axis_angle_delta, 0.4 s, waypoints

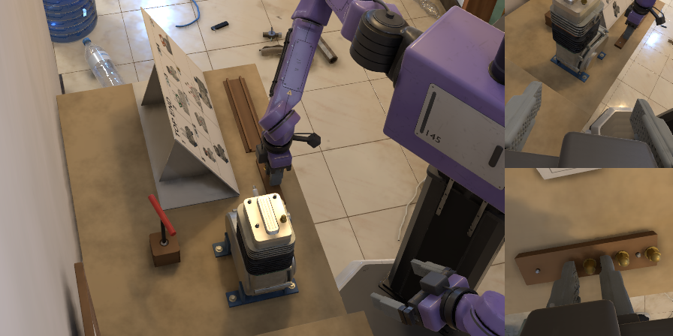R 165 -394 29, 0 0 -100, -55 -84 0, 25. L 395 63 365, -10 -80 -59, -99 13 0, 94. Base. Camera 1100 268 1592, -47 -37 -80, -66 75 5

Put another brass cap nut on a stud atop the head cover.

right position: 0.0 0.0 0.0; gripper: 2.2
left position: 0.0 0.0 0.0
base: 0.0 0.0 0.0
